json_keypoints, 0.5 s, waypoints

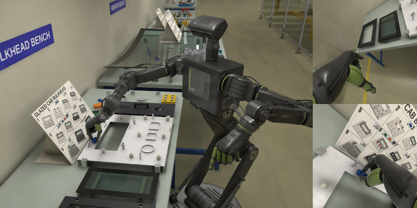R 617 -177 63, 0 0 -100, 73 -68 0, 3, tips 17 34 125, 18 58 126, 6 45 62, -10 43 56, -22 42 51. L 370 456 197, 1 0 -100, -99 17 -1, 71, tips 15 13 123, 16 -104 124, 6 -43 74, -10 -40 66, -21 -39 60. Base. Camera 1038 1034 846, -49 -75 -43, -83 55 -1
{"right": {"points": [617.2, -176.4, 183.3, 609.0, -168.7, 63.3, 625.9, -184.4, 63.4], "thumb": [17.4, 33.6, 124.5], "index": [17.7, 58.2, 125.6], "middle": [6.4, 45.1, 62.3], "ring": [-10.2, 43.3, 55.8], "little": [-21.7, 41.6, 50.7]}, "left": {"points": [369.3, 456.2, 316.5, 325.1, 464.2, 196.3, 415.0, 448.8, 196.8], "thumb": [15.3, 12.5, 122.9], "index": [15.7, -104.2, 124.3], "middle": [6.1, -43.2, 73.9], "ring": [-9.8, -40.5, 65.8], "little": [-21.4, -38.8, 59.5]}, "base": [0.0, 0.0, 0.000]}

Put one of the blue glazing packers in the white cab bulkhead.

{"right": {"points": [617.8, -174.6, 178.1, 610.7, -168.0, 58.1, 625.3, -181.7, 58.1], "thumb": [20.9, 59.8, 113.6], "index": [20.3, 32.9, 113.5], "ring": [-10.5, 42.7, 56.0], "little": [-21.3, 41.5, 51.3]}, "left": {"points": [369.4, 456.4, 316.4, 325.2, 464.4, 196.1, 415.2, 448.9, 196.7], "thumb": [15.3, 12.5, 123.0], "index": [15.7, -105.1, 124.3], "middle": [6.1, -43.2, 74.0], "ring": [-9.9, -40.3, 65.0], "little": [-21.2, -38.7, 59.6]}, "base": [0.0, 0.1, 0.000]}
